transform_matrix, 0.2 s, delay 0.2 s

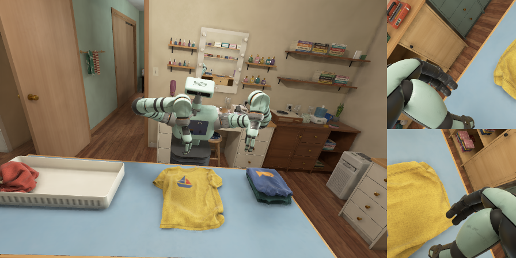R 568 -96 1099, -32 -14 -94, 87 36 -34, 43, tips 12 12 105, 18 67 105, 3 67 105. L 622 181 1161, -18 3 -98, -96 22 18, 43, tips 12 -12 105, 18 -67 106, 3 -67 106. Base. Camera 1276 -150 1514, -91 12 -41, 8 99 11
right matrix: -0.387 0.866 -0.315 0.568 0.922 0.361 -0.140 -0.096 -0.008 -0.345 -0.939 1.099; gripper: 0.043; thumb: 0.012 0.012 0.105; index: 0.018 0.067 0.105; middle: 0.003 0.067 0.105
left matrix: -0.224 -0.958 -0.177 0.622 -0.975 0.221 0.034 0.181 0.007 0.180 -0.984 1.161; gripper: 0.043; thumb: 0.012 -0.012 0.105; index: 0.018 -0.067 0.106; middle: 0.003 -0.067 0.106
base: 0.000 0.000 0.000

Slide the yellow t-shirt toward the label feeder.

right matrix: -0.386 0.868 -0.311 0.564 0.922 0.361 -0.138 -0.098 -0.007 -0.340 -0.940 1.100
left matrix: -0.224 -0.959 -0.175 0.618 -0.975 0.221 0.036 0.179 0.005 0.179 -0.984 1.163
base: -0.001 0.000 0.000
